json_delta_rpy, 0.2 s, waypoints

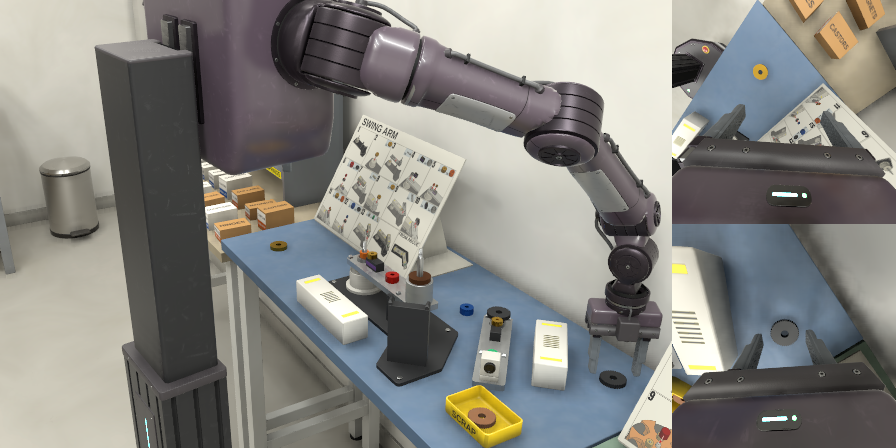R 531 -380 32, 0 0 -100, 73 -68 0, 61. L 417 445 209, 0 0 -100, 83 55 0, 110. Base. Camera -475 -977 772, 53 75 -40, 82 -58 -1

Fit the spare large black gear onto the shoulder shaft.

{"right": {"position": {"x": 0.0, "y": 0.0, "z": -16.0}, "rotation": {"roll": 0.0, "pitch": 0.0, "yaw": -0.1}}, "left": {"position": {"x": 1.2, "y": 0.2, "z": -0.6}, "rotation": {"roll": 0.4, "pitch": -0.1, "yaw": 0.4}}, "base": {"forward": -0.8, "left": -0.2, "turn_left": 0.0}}
